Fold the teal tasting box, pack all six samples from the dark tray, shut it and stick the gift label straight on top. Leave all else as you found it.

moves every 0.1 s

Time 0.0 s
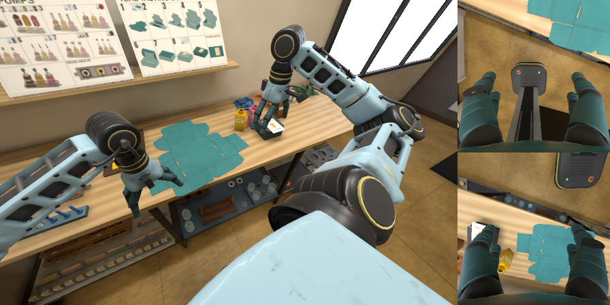C547 R535579360500600500428500431112t519434631i519566631m481566631r481434631e590557318 L447601303500600500572500569111t519566631i519434631m481434631r481566631e406562240 E456547

R500499498 L500499498
B502497499
B507489496
L500500500 B513478491
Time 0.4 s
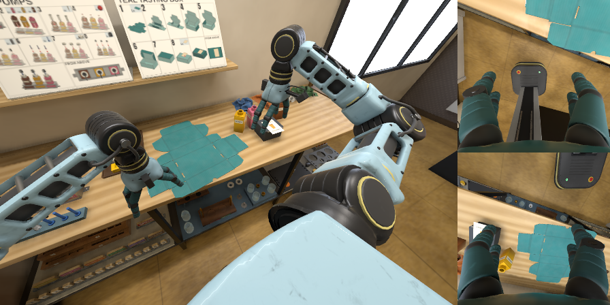C547 R535578360500600500428500431112t519434631i519566631m481566631r481434631e590557319 L448601303500600500572500569111t519566631i519434631m481434631r481566631e406562241 E456547

B519466486
B525456482
B529449480
B532445478
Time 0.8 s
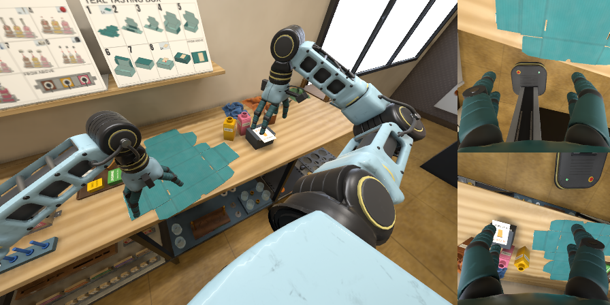C547 R535579360500600500428500431112t519434631i519566631m481566631r481434631e588556316 L447601303500600500572500569111t519566631i519434631m481434631r481566631e405562237 E456547

B533442477
B532442477
B531445478
B528451480
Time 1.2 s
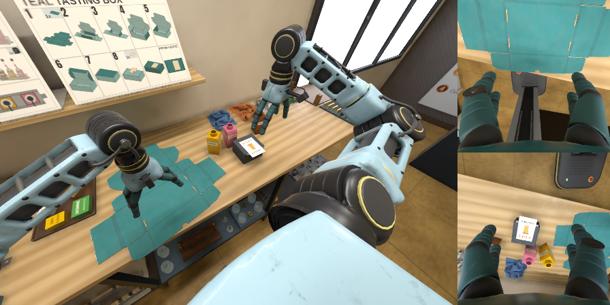C547 R535579360500600499428500431112t519434631i519566631m481566631r481434631e588557315 L447601302500600500572500569111t519566631i519434631m481434631r481566631e404562236 E456547

B524458483
B518468487
B512479492
B506490496
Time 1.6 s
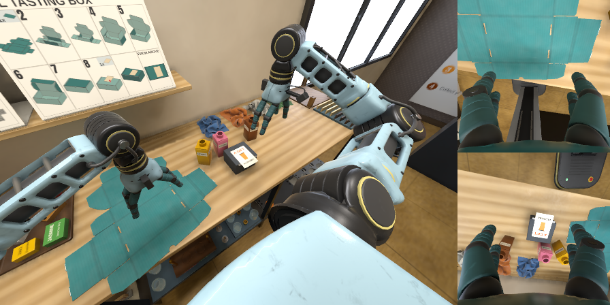C547 R535579359500600499428500431112t519434631i519566631m481566631r481434631e589556316 L447601302500600499572500569111t519566631i519434631m481434631r481566631e404562238 E456547

hold
hold
hold
hold
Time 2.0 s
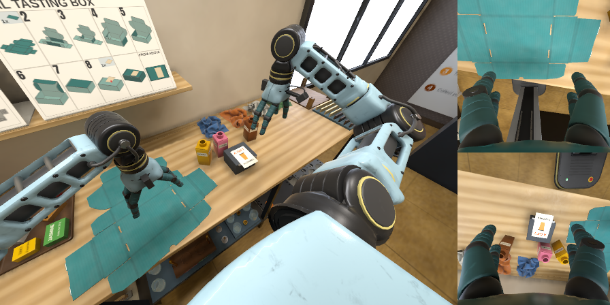C547 R535579360500600500428500431112t519434631i519566631m481566631r481434631e590557319 L447601303500600500572500569111t519566631i519434631m481434631r481566631e406562241 E456547

hold
hold
hold
hold
